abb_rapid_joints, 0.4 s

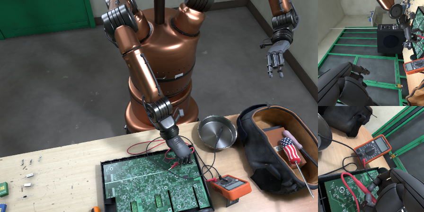R joints -3 61 0 75 -31 2 -1, 682 -66 55, 17 2 -98, 89 42 17, 0, tips 14 29 90, 16 45 92, 5 37 55, -8 35 49. L joints -12 21 -44 113 -75 -61 3, 553 266 286, 79 -7 -61, -35 77 -54, 61, tips 12 10 103, 13 -89 104, 6 -37 62, -8 -34 55. Torso joints 45. Camera 1043 -228 895, -59 12 -80, 21 98 0
T_ROB_R: MoveAbsJ [-2.8,60.8,0.1,75.2,-30.6,1.7,-0.7], vmax, fine, tool0;
T_ROB_R: g_MoveTo 0.0;
T_ROB_R: Set_thumb [14.2,28.5,89.9];
T_ROB_R: Set_index [16.3,45.0,91.6];
T_ROB_R: Set_middle [5.4,36.9,55.0];
T_ROB_R: Set_ring [-8.3,34.9,48.8];
T_ROB_L: MoveAbsJ [-12.1,21.1,-43.9,112.9,-75.0,-61.3,3.3], vmax, fine, tool0;
T_ROB_L: g_MoveTo 61.0;
T_ROB_L: Set_thumb [12.2,10.5,103.0];
T_ROB_L: Set_index [12.5,-89.2,103.7];
T_ROB_L: Set_middle [5.5,-37.1,62.3];
T_ROB_L: Set_ring [-8.4,-33.5,55.3];
Set_torso [44.8];

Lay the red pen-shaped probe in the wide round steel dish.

T_ROB_R: MoveAbsJ [0.4,56.4,13.0,84.8,-35.1,2.9,-7.2], vmax, fine, tool0;
T_ROB_R: Set_thumb [15.2,31.6,88.4];
T_ROB_R: Set_index [16.8,41.2,89.4];
T_ROB_R: Set_middle [5.4,36.9,54.9];
T_ROB_R: Set_ring [-8.3,34.9,48.7];
T_ROB_L: Set_thumb [12.2,10.6,103.0];
T_ROB_L: Set_index [12.6,-89.4,103.9];
T_ROB_L: Set_ring [-8.4,-33.6,54.8];
